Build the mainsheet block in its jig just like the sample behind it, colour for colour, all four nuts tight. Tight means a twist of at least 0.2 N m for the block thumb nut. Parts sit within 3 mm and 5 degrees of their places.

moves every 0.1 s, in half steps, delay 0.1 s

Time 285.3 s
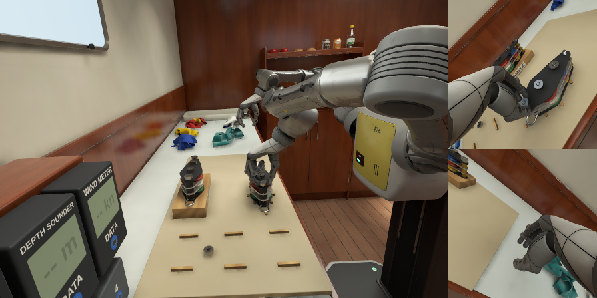C518 R526574560500600500400500501035t514525634i526576635m507576635r489544571e627528602 L525588429501600498588499453017t516467634i525435635m507434635r489453560e564508339

L501498498504572499500t500485496
L501498498506536502500t500485496
Lt500484495m500507497
Lt500484496
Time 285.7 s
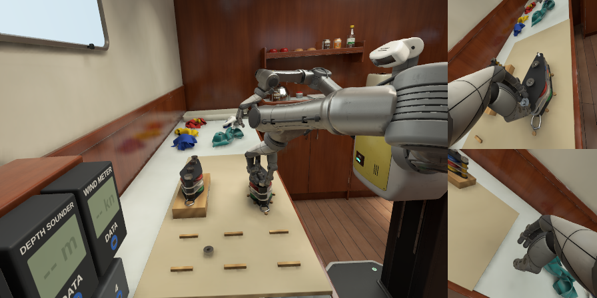C518 R526574559500600500400500501035t514525634i526576635m507576635r489544571e627528602 L525588429499600500562500421017t516468634i525435635m507435635r489453560e567519330

Lt499484496
Lt500492498i499504499m500504499
L500496500t500500499i500501500m500501500
Lt500501500i500499500m500499500
hold
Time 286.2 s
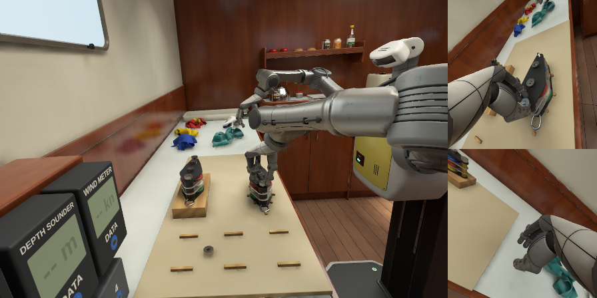C518 R526574560500600500400500501035t514525634i526576635m507576635r489544571e627528602 L525588429500600500562500421019t515470634i526434635m507435636r489453560e567519329

L502496499t500499500i500499500m500498500
L502494499t500500499i500498500m500498500
L502494499500480500500t500503499i500494500m500495500
L502498499499446498500t499505500i500493500m500493500r500502505
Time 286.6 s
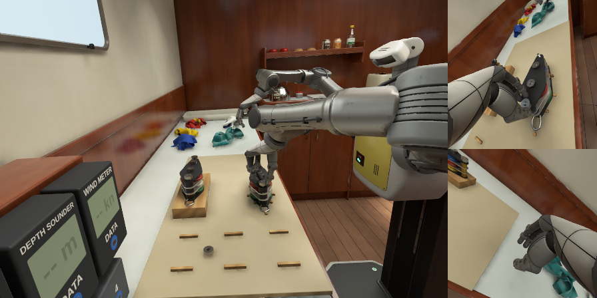C518 R526574560500600500400500501035t514525634i526576635m507576635r489544571e627528602 L525587429500600500563500422022t515471634i526432635m507432636r489453560e567519329

L504498499498420499500t499503500r500503507
L502496499499406502500t500501500r500503507
L501496498499400502500t500499500r500501506
L501498498498400501500t500499500e457452602
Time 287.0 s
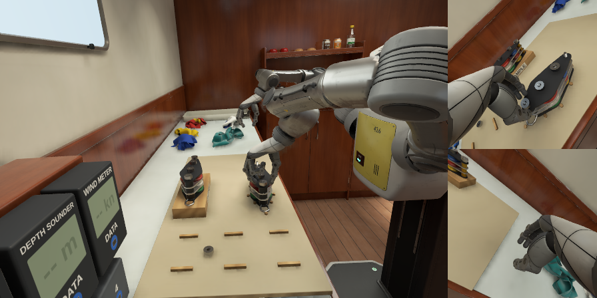C518 R526574560500600500400500501035t514525634i526576635m507576635r489544571e627528602 L525587429501600501596499471032t515474634i526426635m507426636r489457568e565509338

L501498498498400501500t500499500
L501498498498398501500r500500501
L502498499496410501500e464480600
L502498499496448501500
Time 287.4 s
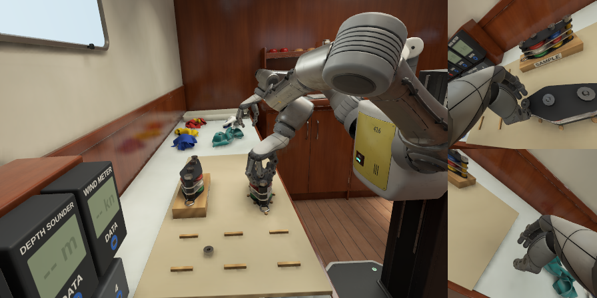C518 R526574560500600500400500501035t514525634i526576635m507576635r489544571e627528602 L525587429500600502590499543031t515473634i526426635m507426636r489457571e557501358

hold
hold
hold
hold
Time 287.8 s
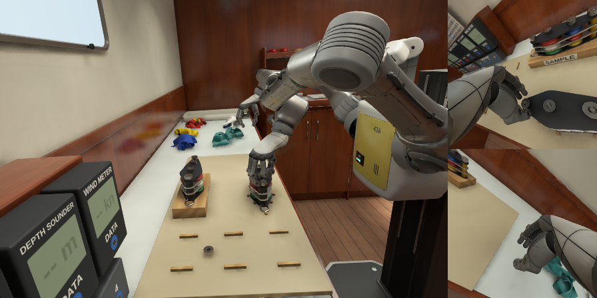C518 R526574559500600500400500501035t514525634i526576635m507576635r489544571e627528602 L525587429500600500583500556031t515473634i526426635m507426636r489457571e555500365

hold
L501500498
hold
hold
Lm500501500
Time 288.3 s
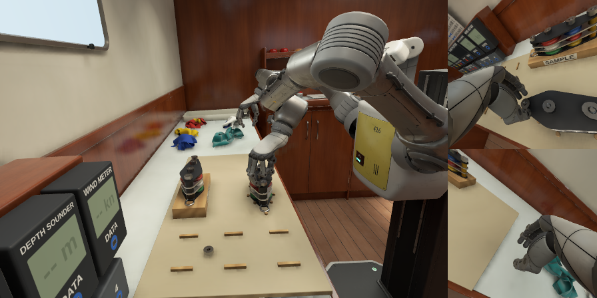C518 R526574560500600500400500501035t514525634i526576635m507576635r489544571e627528602 L525587429500600500583500556031t515473634i526426635m507426636r489457571e554500366

Lt501496500i500504500m500505500
Lt501495500i500505500m500506500
Li500505500m500506500
Lt501496500i500505500m500506500
Lt500501500i500505500m500506500
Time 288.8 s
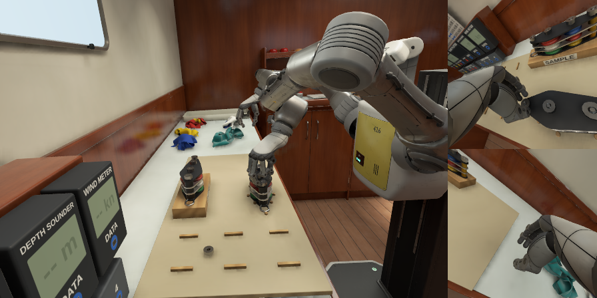C518 R526574560500600500400500501035t514525634i526576635m507576635r489544571e627528602 L525587429500600500583500556022t515469634i526431635m507432636r489457571e554500366

Li500505500m500501499
Li500505500
Lt500498500i500501500m500503499
Lt501485496i499506497m500509497r500500499
Lt502479494i498509496m499512496r500500497
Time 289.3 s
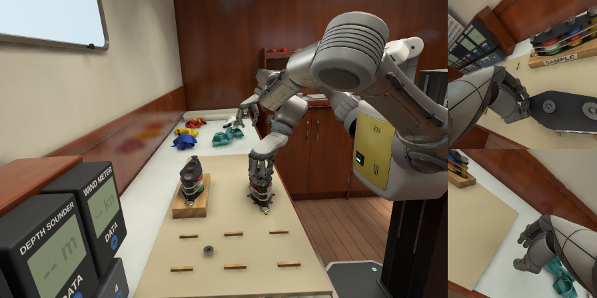C518 R526574560500600500400500501035t514525634i526576635m507576635r489544571e627528602 L524587429500600500583500556020t515470634i526436636m507434635r489457571e554500366

L502502499t501483495i498508497m499510496
L502506499t500492498i499503499m500506497r500500497
L502512499t500496499m500505498r500500497
L502518499t500495499m500506498
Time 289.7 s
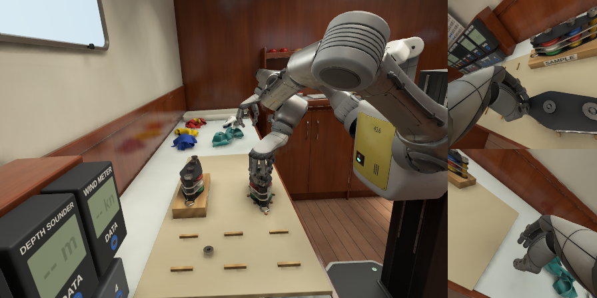C518 R526574560500600500400500501035t514525634i526576635m507576635r489544571e627528602 L525587429500600500583500556007t517462632i525440634m506436635r490457568e554500366

Lt500494498m500507497r500499498
Lt500493498i500502499
L501520498t500492498i500503500m500508497
Lt500491497i499504499
Lt500490497m500509496
Lt500488496
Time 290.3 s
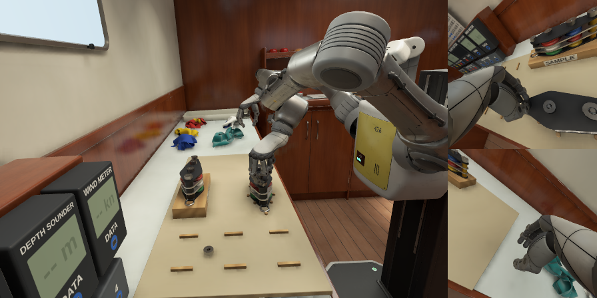C518 R527574560500600500400500501035t514525634i526576635m507576635r489544571e627528602 L524587429500600500583500556007t517462632i525440634m507436635r489456565e554500365

L502518499t500487496i499505499m499510496r500499499
L502514499t500491497i500502499m499507497r499500500
L502510499t499500500i500494501m500499499r500501503
L502508499t498509501i501487501m501491500r500501506
Lt498512502i501486502m501489500r500501506
L502504499t497514503i501488502m500490501
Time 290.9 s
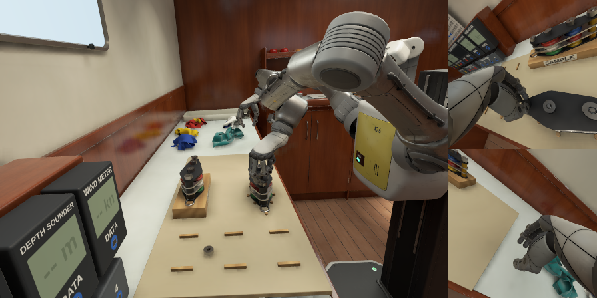C518 R526574560500600500400500501035t514525634i526576635m507576635r489544571e627528602 L525587429500600500583500555010t517461632i525436634m507434634r489456568e554500365

L502500499t497515503i500496501m500496501
L504500499t497516503
hold
Lt500499500
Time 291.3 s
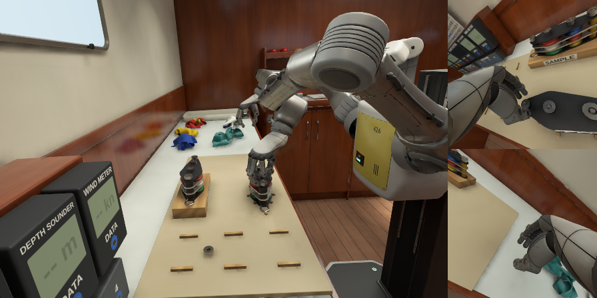C518 R526574560500600500400500501035t514525634i526576635m507576635r489544571e627528602 L524587429500600500583500556034t514476635i526425636m507425636r489457571e554500365

Lt501495500
hold
hold
Lt501496500i500504500m500503500
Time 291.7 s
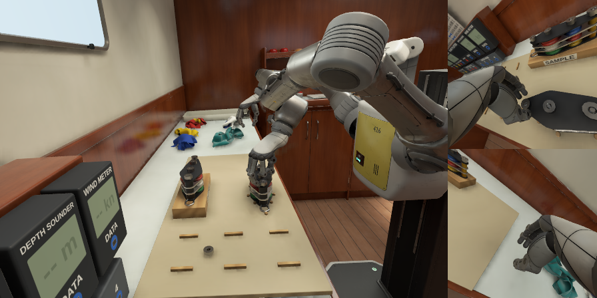C518 R526574560500600500400500501035t514525634i526576635m507576635r489544571e627528602 L525587429500600500583500556033t514474635i526426636m507425636r489457571e554500366

Lt501494500i500506500m500506500
Lt501494500i500506500
Lt501494500i500506500m500506500
Lt500499500i500506500m500506500
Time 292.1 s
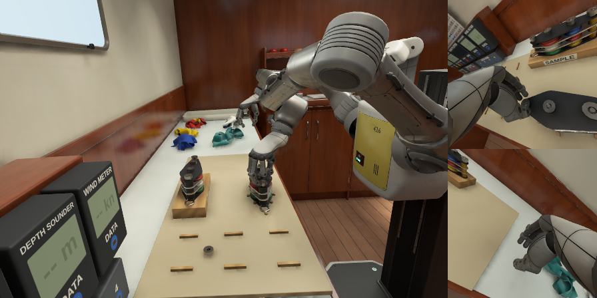C518 R526574560500600500400500501035t514525634i526576635m507576635r489544571e627528602 L525587429500600500583500556023t515469635i526431636m507430636r489457571e554500366

Lt500500499i500507499m500506499
Lm500501499
Lt501488497m500504498r500500499
Li499502499r500500498
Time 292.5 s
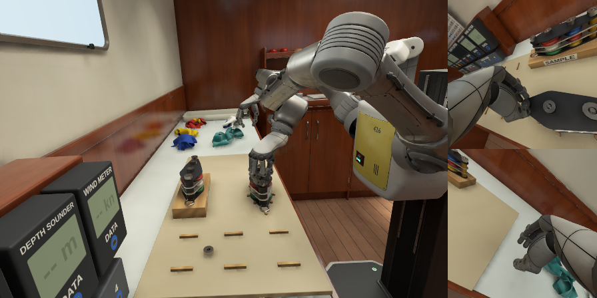C518 R526574560500600500400500501035t514525634i526576635m507576635r489544571e627528602 L524587429500600500583500556018t515470635i526437636m507434636r489457571e554500365

Lt501488498
Lt501491498r500499498
Lt500494499i499502499r500499498
Lt500497499
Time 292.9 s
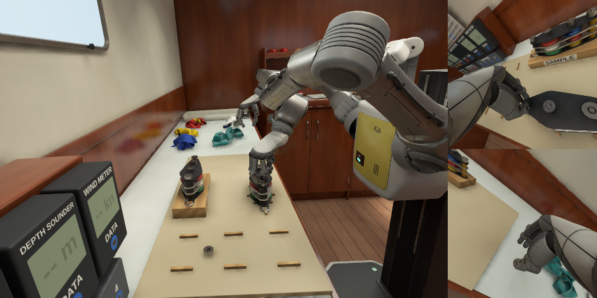C518 R526574560500600500400500501035t514525634i526576635m507576635r489544571e627528602 L525586429500600500583500556008t517461633i525438635m507435635r489456569e554500365

L501508498t500496499i500502500
L501512498t500495498i500502499m499504498r500500499
L501516498t500494498i500503499m499505498
L501520498t500493498r500500499
Lt500491498i499503499m500506498r500500499
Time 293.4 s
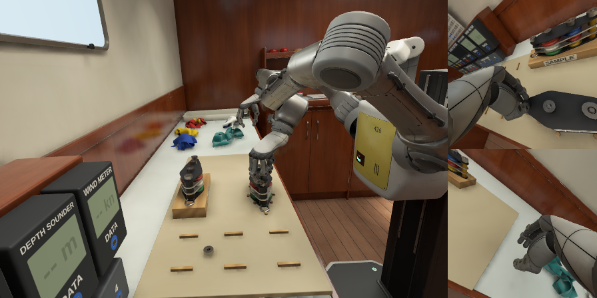C518 R527574560500600500400500501035t514525634i526576635m507576635r489544571e627528602 L525586429500600500583500556007t517460633i525439634m506435635r489456567e554500365

Lt500490498i499504499
Lt500489497m500507497r500500499
Lt501488496i499505498
Lt501487496m500508497r500500499
Lt501486495i499506498m500509496
L499520498500512500500t501485495i499507498r500499499
L499520498500548500500t501484494m500510496r500499499
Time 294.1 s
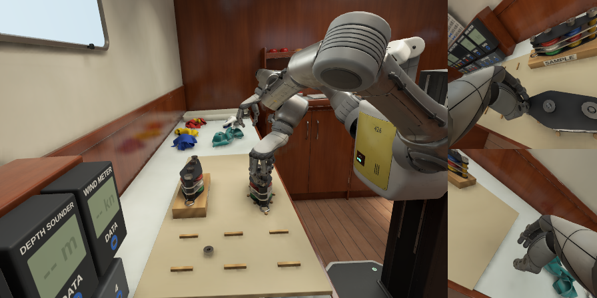C518 R527574560500600500400500501035t514525634i526576635m507576635r489544571e627528602 L525586429500600500583500556007t517460633i525439634m507435635r489456565e554500365

L499522498500582500500t501483494e521520429
L501522496500596500500t501482493i499508497m499511495r500500499e529528409
L501522496500600500500t502481493r500500499e533540403
L501522496500602500500t502480492i498508497m500512495e532550405
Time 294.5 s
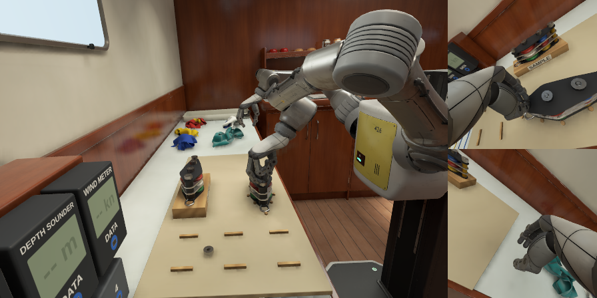C518 R527574560500600500400500501035t514525634i526576635m507576635r489544571e627528602 L525586430500600500600500509006t517460633i525440634m506435635r489455564e559503352

L500520494499590502500t502479492r500500499e527550423
L498520493501552502500t502478491i498508497
Lt502477490i498509496m500514493r500499499
Lt502476490r500499499
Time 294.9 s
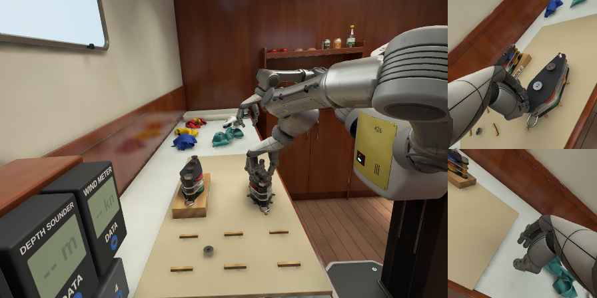C518 R527574560500600500400500501035t514525634i526576635m507576635r489544571e627528602 L525586430500600500588500453006t517460633i525441634m506435635r489455563e566510337

Lt502475489i498510495m500515493
Lt502476490i499509496m500514494
L496518493t500488496i500501499m500506497r500501502
L498516493t498507500i501488501m500494499r500501506
L498514493t497518501i501483501m500487500
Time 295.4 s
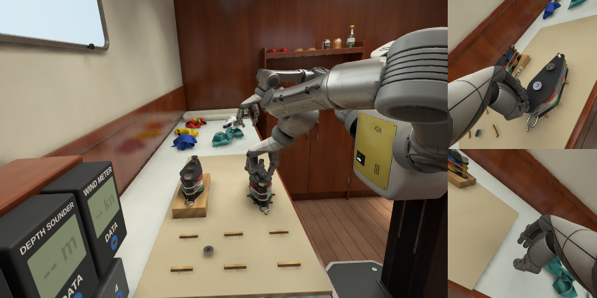C518 R527574560500600500400500501035t514525634i526576635m507576635r489544571e627528602 L525586430500600501588501453006t517460633i525441634m506434635r489454562e566510336

L497510495t496521502i501481502m500486501r500501506
L498502493t496522503i500489501r500502504
L502494494500488500500t497518501i500496500m500497500
L504482499500446500500t500502500
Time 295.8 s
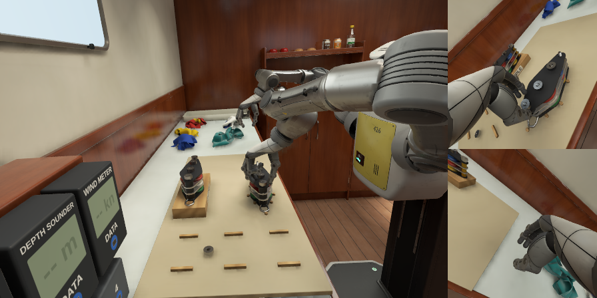C518 R526574560500600500400500501035t514525634i526576635m507576635r489544571e627528602 L524587429500600500588500452041t514478634i526421636m506420635r489456570e566510336

L504478501500408500500t501496500e472444586
L501476502499388502500e466438613
L500478500498384501500e463448625
L500486500496382501500e459466623
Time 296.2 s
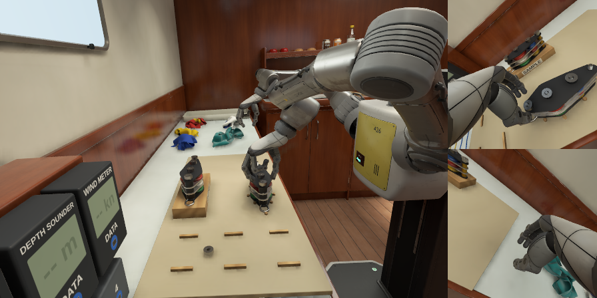C518 R526574560500600500400500501035t514525634i526576635m507576635r489544571e627528602 L525583429500600501600499508042t514479634i526421635m506420635r489457571e562501350

L500490494496392501500t500499500e466482607
L489486480498430501500e485492552
L474484461498466499500
L457498435498476499500
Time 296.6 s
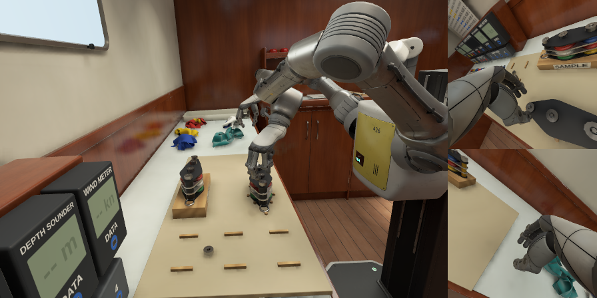C518 R526574560500600500400500501035t514525634i526576635m507576635r489544571e627528602 L523581428499600500570500572041t514478634i526421635m506420635r489457571e557496368

L443516418498470499500
L435524416500466500500
L437522419499464502500
L442520420499462502500
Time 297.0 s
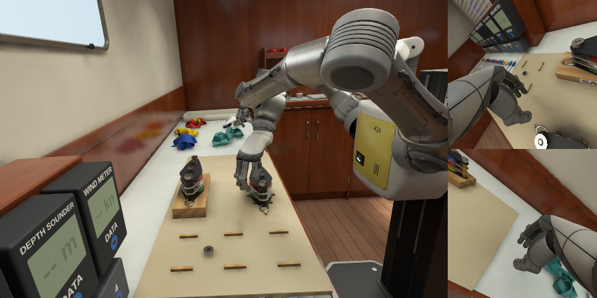C518 R526574559500600500400500501035t514525634i526576635m507576635r489544571e627528602 L512583413501600500553499585041t514478634i526421635m506420635r489457571e556501360

L444520421499462502500e489526486
L442522420499462502500e488526492
L438522419499462502500
L437522417499464502500
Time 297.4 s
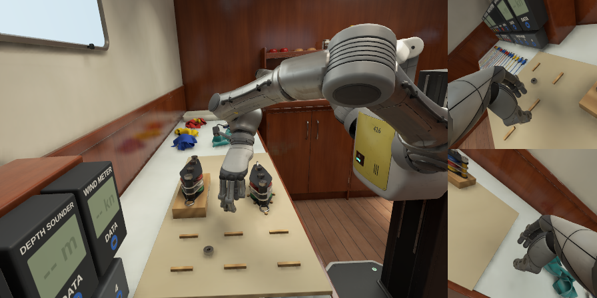C518 R526574560500600500400500501035t514525634i526576635m507576635r489544571e627528602 L499587396500600500527500596041t514478634i526421635m506420635r489457571e554506356

L439522417498468501500
L453518432499476502500
L468512453499486502500
L484504476499494502500
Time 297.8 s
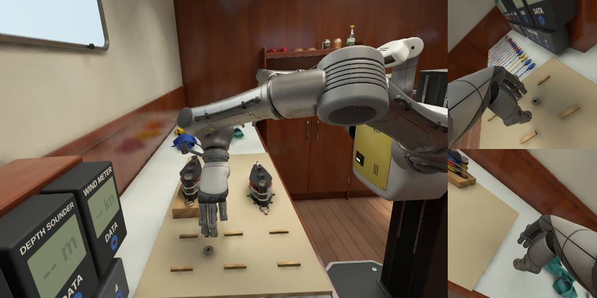C518 R526574560500600500400500501035t514525634i526576635m507576635r489544571e627528602 L486592379501600500503500600041t514478634i526421635m506420635r489457571e551514354

hold
hold
hold
L502516499t500498500i500501500m500502500
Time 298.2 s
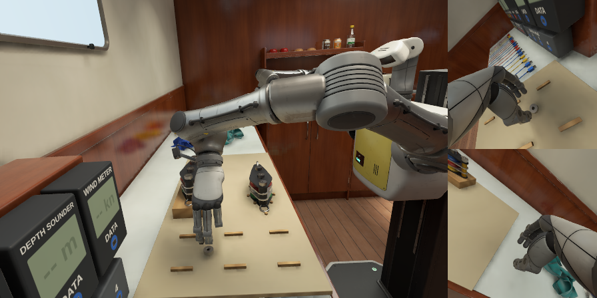C518 R526574560500600500400500501035t514525634i526576635m507576635r489544571e627528602 L484593376500600500500500600041t514478634i526421635m506420635r489457571e550515354

L502534499t501495500i500504500m500504500
L501546498m500504500
L500546500t501495500i500504500m500504500
L502538499t501496500i500504500m500504500
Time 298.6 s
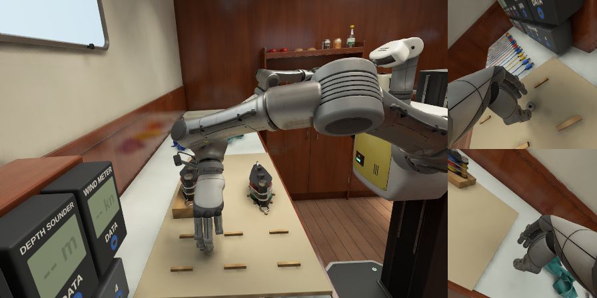C518 R526574560500600500400500501035t514525634i526576635m507576635r489544571e627528602 L484599376500600500501500600034t515474634i526424635m506424635r489457571e549518354

L504526499t501496500i500504500m500504500
L502514499t501496500i500504500m500504500
Lt501496500i500504500m500504500
Lt501496500i500504500m500504500
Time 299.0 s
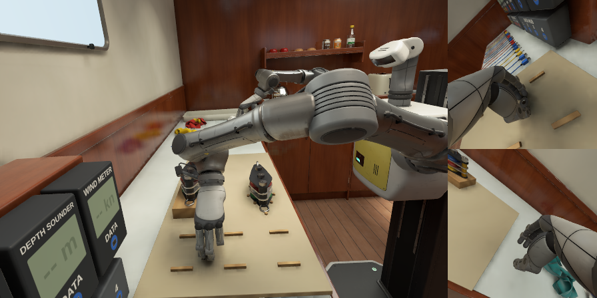C518 R526574560500600500400500501035t514525634i526576635m507576635r489544571e627528602 L484605376500600500501500600025t515469634i526429635m506428635r489457571e547521354

Lt501496500i500504500m500504500
Lt500501500i500504500m501500500
Lt500499500i499500500m500501500
Lt501493498i499502499m500503499r500500499
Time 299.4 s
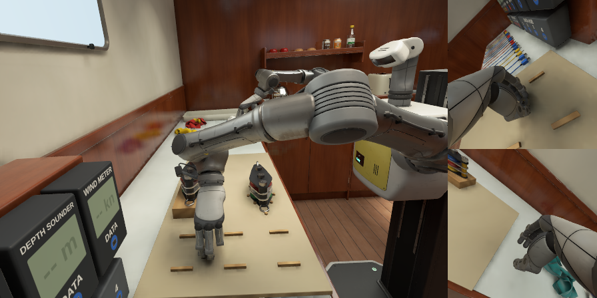C518 R526574560500600500400500501035t514525634i526576635m507576635r489544571e627528602 L484605376500600500501500600019t516467635i526433635m507431636r489457571e547521354

L502494499t501487497i499503499m500505498r500500497
L505478504t501489497
L509460511500504500500t501490497i500505499m500505498r500500497
L522456540500510500500t501491497r500500497
